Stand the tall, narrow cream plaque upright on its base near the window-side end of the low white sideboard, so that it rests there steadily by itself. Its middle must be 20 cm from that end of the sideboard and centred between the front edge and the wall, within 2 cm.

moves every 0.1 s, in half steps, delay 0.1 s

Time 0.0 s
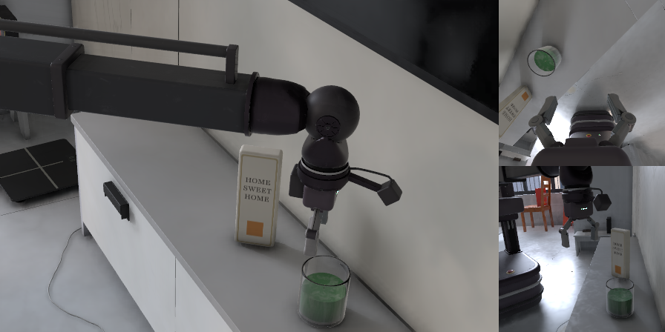C531 R529658473500600500474500404070e505609477

hold
R497500509497500497500
R489500526493500489500
R479498544491498484500
R473496556488498479500
R470492570486498474500
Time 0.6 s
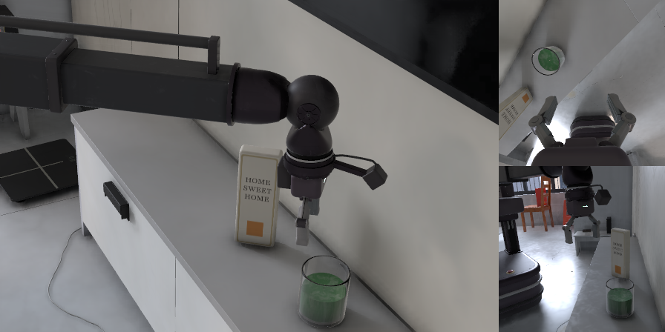C531 R526657480509599495474497403070e499609484

R465488579484498471500
R463486585484498471500
R462482587487498470500
R462480587489496471500
R461478586491496472500
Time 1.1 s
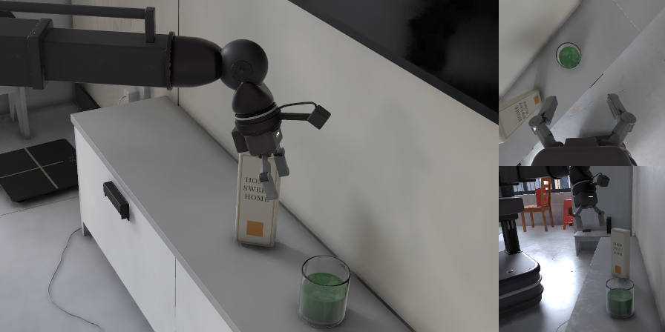C531 R516654502535592482474491404070e476609509

R462478588494496473500
R462478588496496475500
R462478587497496478500
R460480588499496478500
R460482588502496482500
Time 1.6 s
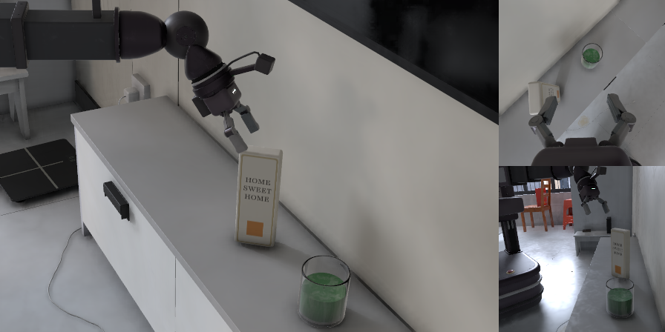C531 R506648524555581479476492403070e455609531

R460486588505494485500
R464492583505494491500
R466498575506494496500
R474500559506496500500
R482500542504498499500
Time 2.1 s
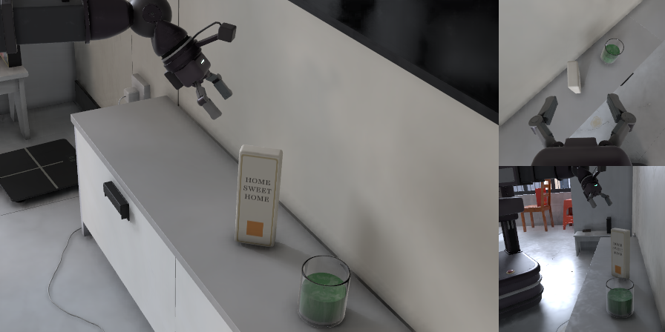C531 R495645547565575485480498402070e440609547

R489500526
R497500509502498501500
hold
R500500500
hold
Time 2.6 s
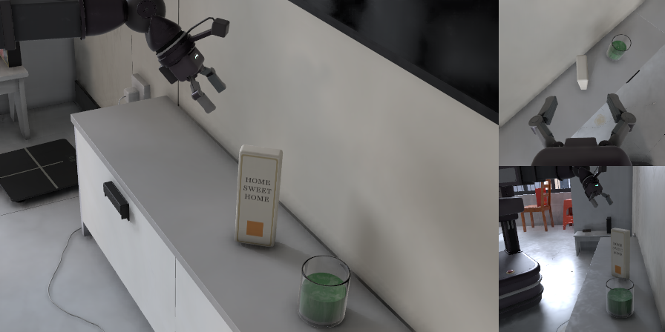C531 R493645553565575487481500402070e437609551

R500504500
R500514500e500514500
R500528500e500530500
R500542500e502538501
R500554500e504544499
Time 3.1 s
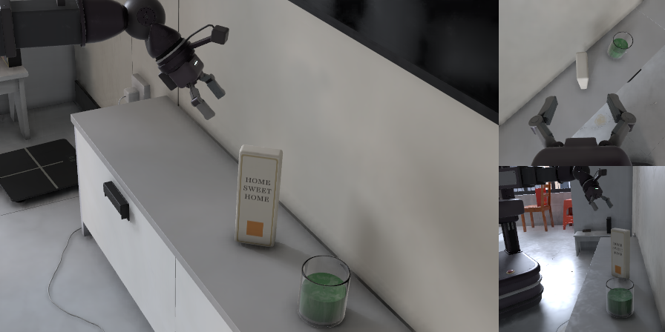C531 R492648553565575487481500402070e437612551

R500556500e504544499
R500554500e503544499
R500552500e502544501
R500552500e502544501
R500550500e500544500
